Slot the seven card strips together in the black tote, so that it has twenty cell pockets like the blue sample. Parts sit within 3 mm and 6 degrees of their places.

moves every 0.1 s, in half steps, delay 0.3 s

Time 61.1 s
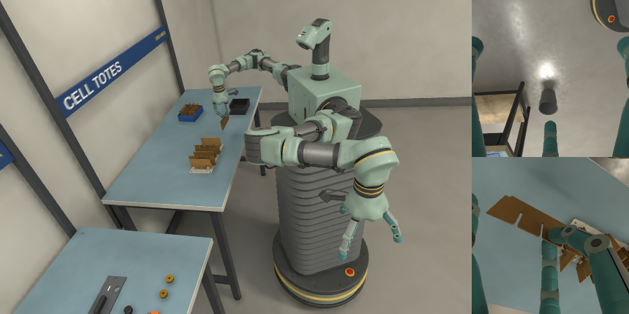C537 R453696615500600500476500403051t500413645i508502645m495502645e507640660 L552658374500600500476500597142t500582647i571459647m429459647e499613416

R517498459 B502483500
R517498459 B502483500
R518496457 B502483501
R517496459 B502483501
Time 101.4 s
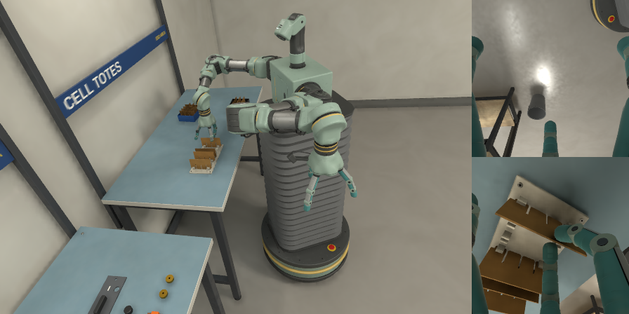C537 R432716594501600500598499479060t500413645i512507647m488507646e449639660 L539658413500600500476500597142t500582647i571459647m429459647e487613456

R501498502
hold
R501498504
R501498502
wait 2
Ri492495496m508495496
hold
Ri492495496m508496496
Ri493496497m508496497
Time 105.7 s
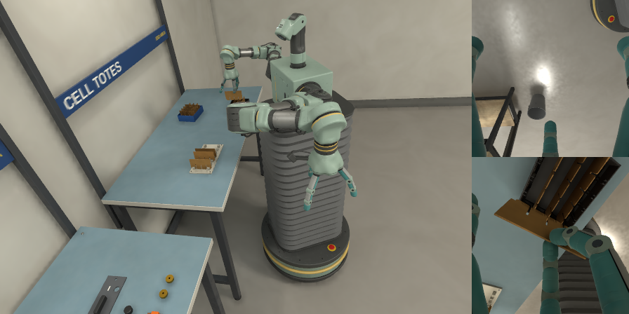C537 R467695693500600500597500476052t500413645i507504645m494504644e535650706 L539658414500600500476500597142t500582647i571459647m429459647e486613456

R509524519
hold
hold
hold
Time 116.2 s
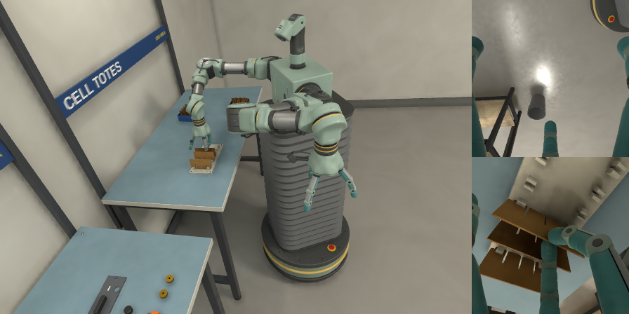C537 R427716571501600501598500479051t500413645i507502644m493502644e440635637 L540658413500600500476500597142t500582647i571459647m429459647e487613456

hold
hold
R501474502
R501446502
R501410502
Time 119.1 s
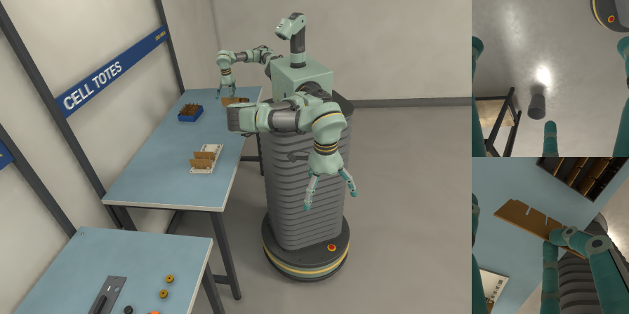C537 R462696673501600500597500477051t500413645i506504644m494504645e520652706 L539658414500600500476500597142t500582647i571459647m429459647e486613456

R541506610
R531516577
R519522544
R509518519
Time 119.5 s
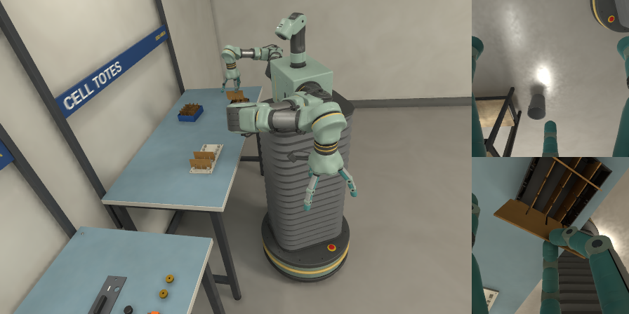C537 R469696695501600501597499476051t500413645i506504644m494504645e535653706 L539658414500600500476500597142t500582647i571459647m429459647e486613456

hold
hold
hold
hold
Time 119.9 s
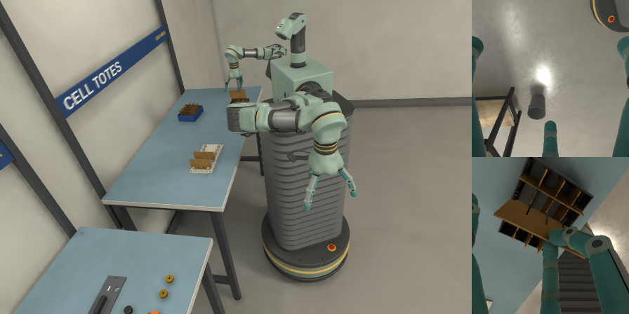C537 R472700703501600502597499476051t500413645i506504644m494504645e541653705 L539658414500600500476500597142t500582647i571459647m429459647e486613456

hold
hold
R503496497
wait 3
R503500497499502504500
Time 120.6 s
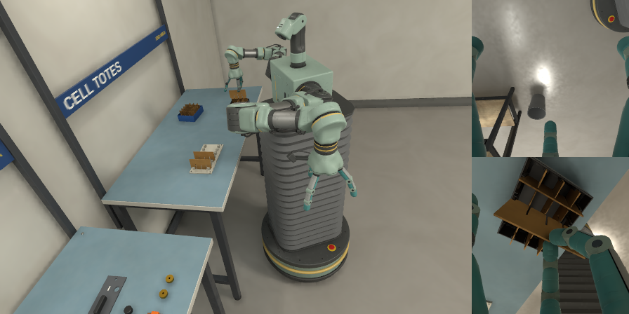C537 R472700703501600502597500476051t500413645i506504644m494504645e541653705 L539658414500600500476500597142t500582647i571459647m429459647e486613456

R503504495
R502508494498502506500
R501512496500500506500
R501520496
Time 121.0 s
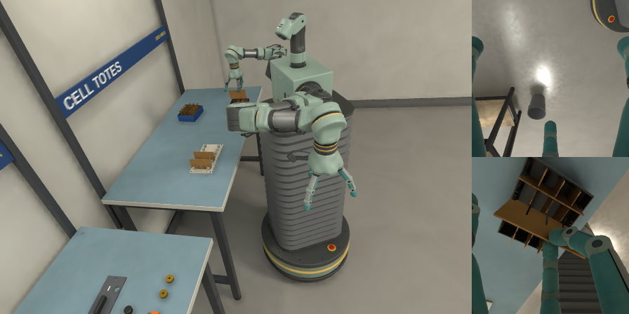C537 R472700702500600502597500475051t500413645i506504644m494504645e541653705 L539658414500600500476500597142t500582647i571459647m429459647e486613456

R502528499
R502532499
R504530501e501520496
R504520499
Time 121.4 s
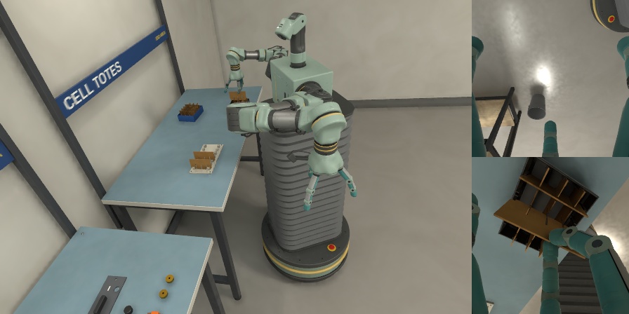C537 R472703702497600502597503475051t500413645i506504644m494504645e543655704 L539658414500600500476500597142t500582647i571459647m429459647e486613456

hold
R502502499
hold
hold
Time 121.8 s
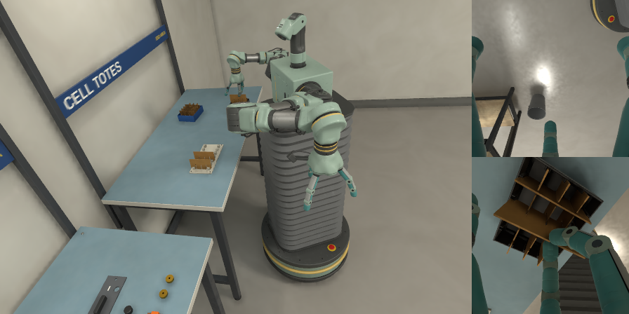C537 R472708702497600502597503475051t500413645i506504644m494504645e544658704 L539658414500600500476500597142t500582647i571459647m429459647e486613456

hold
R502502501
R500508500
R500514500
R500518500
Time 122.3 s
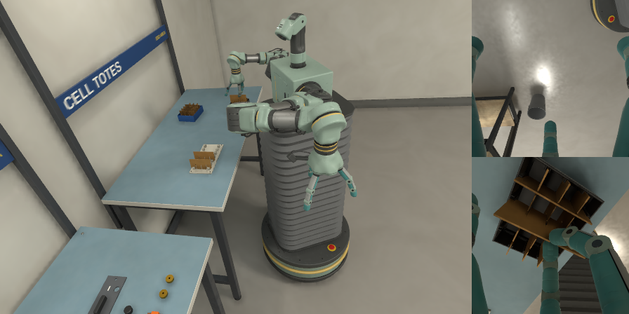C537 R472708702497600502597503475051t500413645i506504644m494504645e544659704 L539658414500600500476500597142t500582647i571459647m429459647e486613456

R502526501
R502532501
R504534499
R502530499
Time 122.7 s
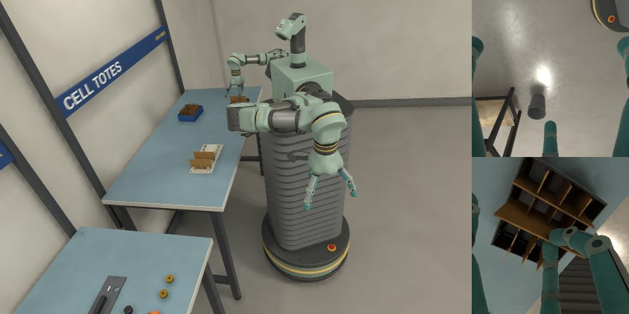C537 R472711702497600502597503475051t500413645i506504644m494504645e544660704 L539658414500600500476500597142t500582647i571459647m429459647e486613456

hold
R502508499
hold
hold
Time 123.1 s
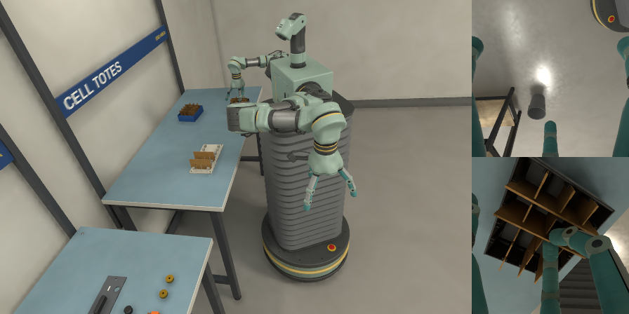C537 R472717702497600502597503475051t500413645i506504644m494504645e544662703 L539658414500600500476500597142t500582647i571459647m429459647e486613456

hold
Ri504503500m496503500
hold
Ri504503500m496502500
Ri504502500m495502500
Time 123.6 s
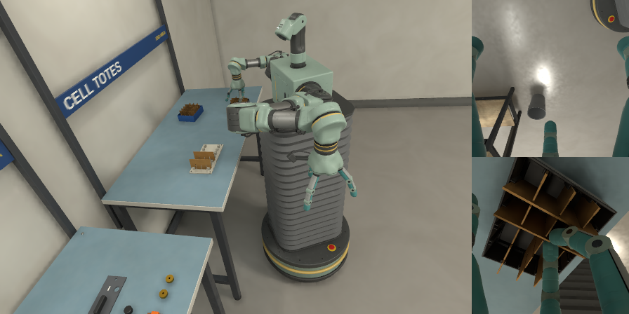C537 R472718702497600502597503475052t500413645i506504644m494504645e544662703 L539658414500600500476500597142t500582647i571459647m429459647e486613456

Ri503501501m497501501
hold
Ri500500502m500500502
hold
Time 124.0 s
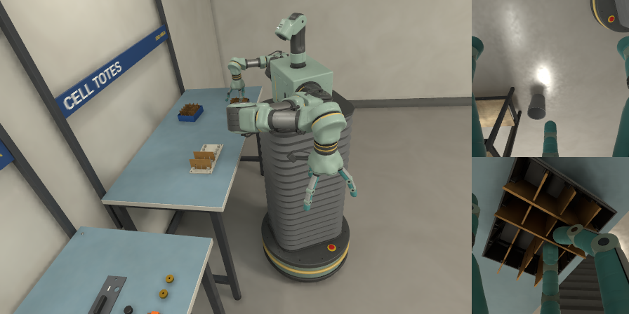C537 R472718702497600502597503475059t500413645i511507644m489506644e544662703 L539658414500600500476500597142t500582647i571459647m429459647e486613456

hold
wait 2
R502474501e496498501
R502452494
R490436466
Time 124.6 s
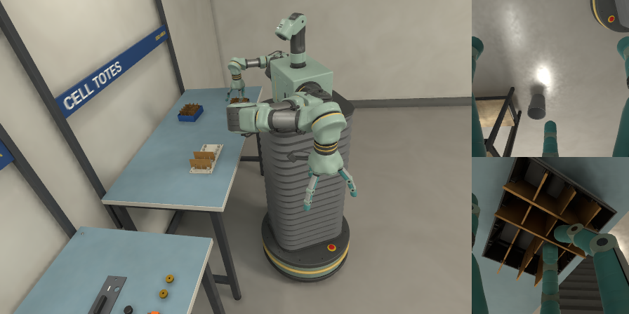C537 R472718702497600502597503475060t500413645i512507646m488507646e544662703 L539658414500600500476500597142t500582647i571459647m429459647e486613456

R481438433
R468456402e441484511
R463476384499500498500
R459490373
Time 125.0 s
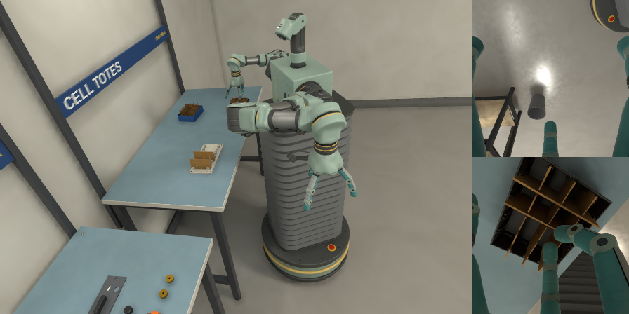C537 R471711699497600502597503475060t500413645i512507646m488507646e544661703 L539658414500600500476500597142t500582647i571459647m429459647e486613456

R460494369
R461498367498498499500e394456503
R461498367e381432497
R459500367
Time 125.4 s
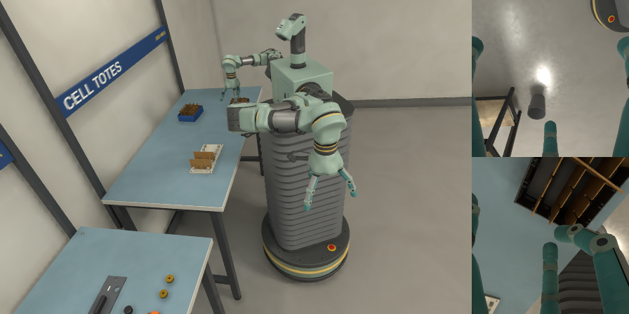C537 R464707680498600502597502475060t500413645i512507646m488507646e533658705 L539658414500600500476500597142t500582647i571459647m429459647e486614456

R460500365
R458500364e347418461
R457498366498500499500
R457498366e349442431
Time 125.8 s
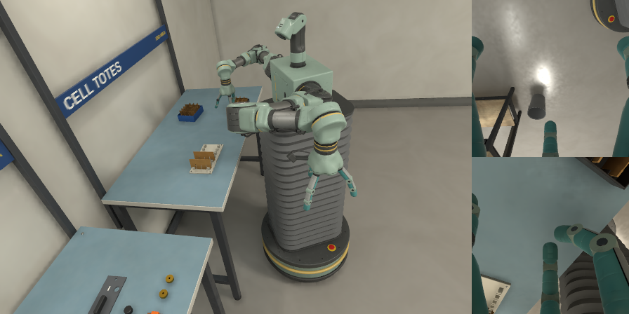C537 R457707658498600502597502476060t500413645i512507646m488507646e513648705 L539658414500600500476500597142t500582647i571459647m429459647e486613456

R459496367496498499500
R459498367
R459500367
R460500369
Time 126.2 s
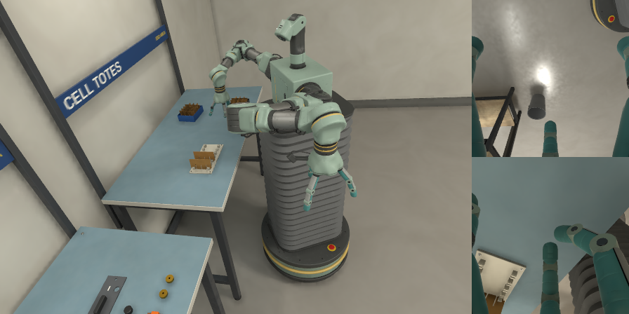C537 R450707637499600503597502476060t500413645i512507646m488507646e488635697 L539658413500600500476500597142t500582647i571459647m429459647e486613456

R460498369
R460496369498500499500e402486380
R459496367
R459496367498498499500
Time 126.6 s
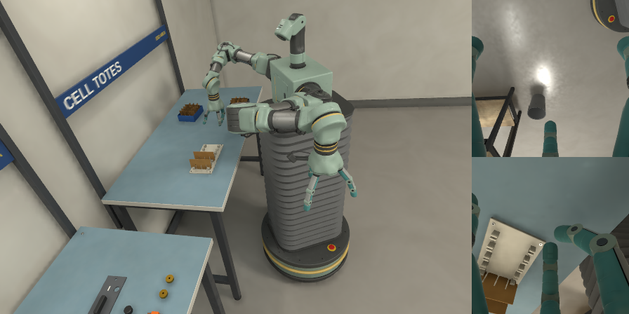C537 R443707615499600502597501477060t500413645i512507646m488507646e466630681 L539658413500600500476500597142t500582647i571459647m429459647e487613456

R459496369
R458496371
R459498373
R464506381498500499500
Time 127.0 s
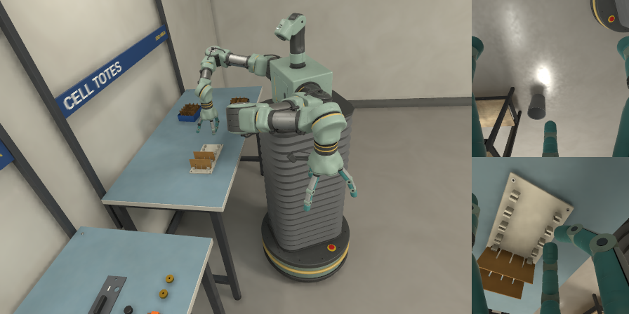C537 R435707592500600501597500477060t500413645i512507646m488507646e451628661 L539658413500600500476500597142t500582647i571459647m429459647e487613456

R466514394
R477522425
R485524457
R494518482
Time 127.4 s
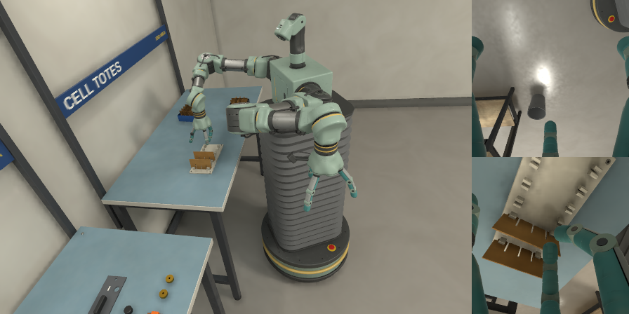C537 R428707571501600501597500478060t500413645i512507646m488507646e442629640 L539658413500600500476500597142t500582647i571459647m429459647e487613456

hold
hold
hold
R501498502
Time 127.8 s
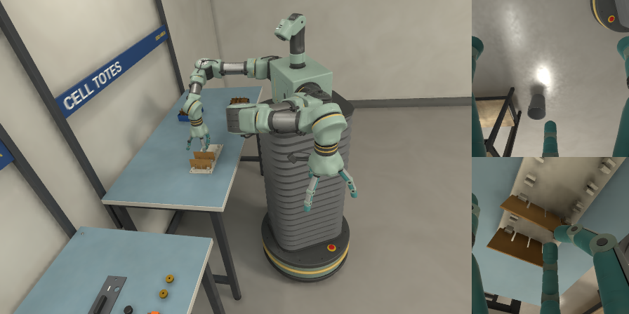C537 R426711563501600501597499478060t500413645i512507646m488507646e439633630 L539659413500600500476500597142t500582647i571459647m429459647e487613456

hold
hold
hold
R502498507
hold
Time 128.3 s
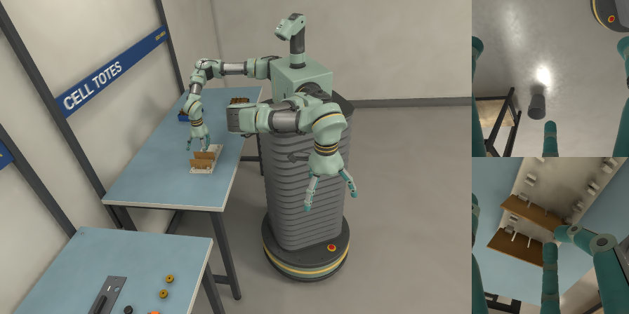C537 R425711563500600501597500478060t500413645i512507646m488507646e439633629 L540658413500600500476500597142t500582647i571459647m429459647e487613456

R500498506
R501498504
hold
hold
R499510504500498500500
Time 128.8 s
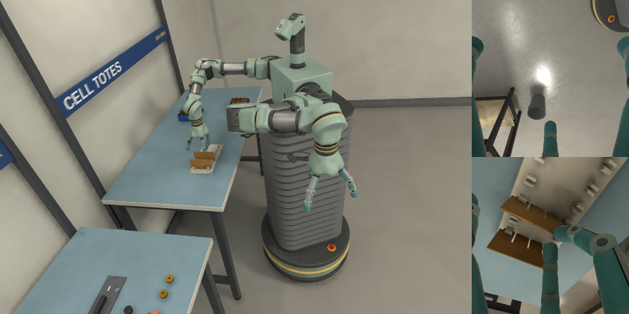C537 R425712564500600500597500478060t500413645i512507646m488507646e439633630 L540658413500600500476500597142t500582647i571459647m429459647e487613456

R497520503500496500500
R498526501
R500524500
R500516500
hold
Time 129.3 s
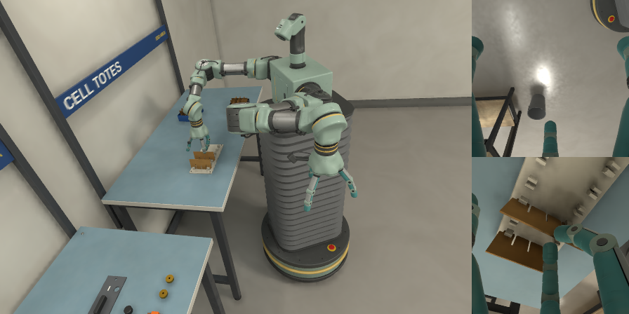C537 R425714564500600501598500479060t500413645i512507646m488507646e439634630 L540658413500600500476500597142t500582647i571459647m429459647e487613456

hold
hold
Ri493496498m506497499
Ri492495496m508495496
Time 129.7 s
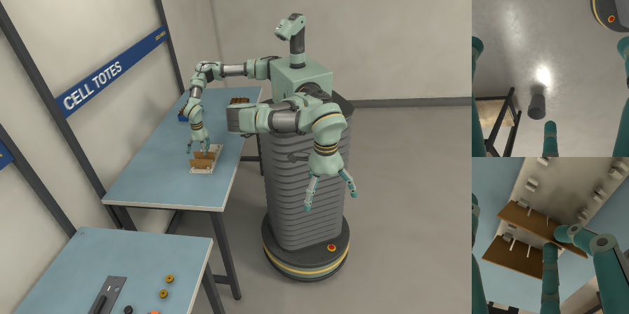C537 R425717563500600501598500479060t500413645i512507646m488507646e439636629 L540658413500600500476500597142t500582647i571459647m429459647e487613456

Ri492495496m508495496
Ri491495495m509495495
Ri490496494m510496494
Ri489498494m511498494
Ri488500494m512500494
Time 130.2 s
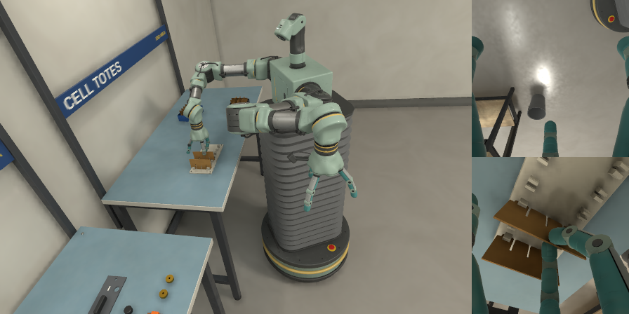C537 R425717563500600501598500479052t500413645i507502644m492503645e439636629 L540658413500600500476500597142t500582647i571459647m429459647e487613456

Ri487501494m513501494
hold
hold
R501474502
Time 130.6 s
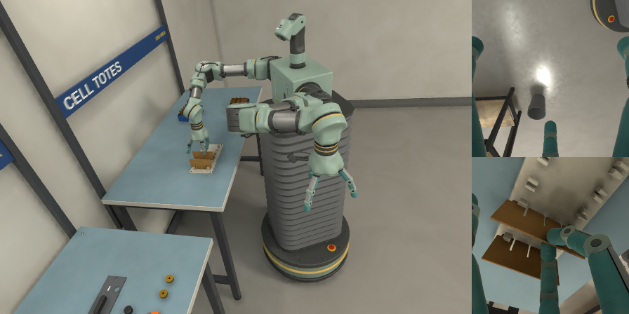C537 R425717563500600501598500479051t500413645i506501644m493502644e439636629 L540658413500600500476500597142t500582647i571459647m429459647e487613456

R501446502
R501408502
R506388510
R516398542
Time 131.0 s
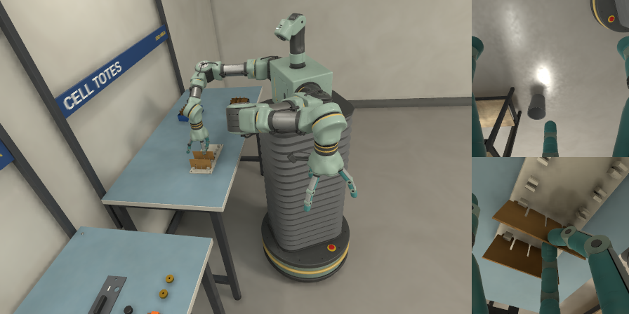C537 R424715563500600501598500479051t500413645i506502644m493503644e439636629 L539658413500600500476500597142t500582647i571459647m429459647e487613456

R529424578e527448578
R540456612
R546478630
R548490637500502500500
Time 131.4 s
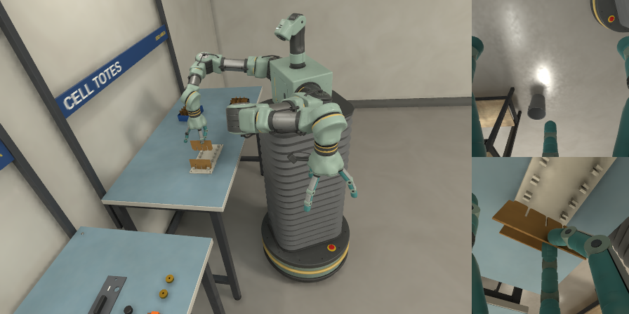C537 R426699566500600501598500479051t500413645i506502644m493503644e440626632 L540659413500600500476500597142t500582647i571459647m429459647e487613456

R548496637
R549498635501502498500
R548496637
R549498635
